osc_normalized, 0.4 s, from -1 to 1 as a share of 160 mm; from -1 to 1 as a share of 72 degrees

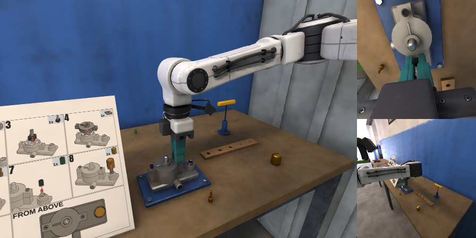R 754 238 86, -1 0 -100, 100 8 -1, 9. Base. Camera 356 364 364, 88 -29 -37, -31 -95 -2

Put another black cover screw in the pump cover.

[0.001, 0.000, -0.013, 0.000, 0.000, -0.107, 1.00, 0.000, 0.000, 0.000]
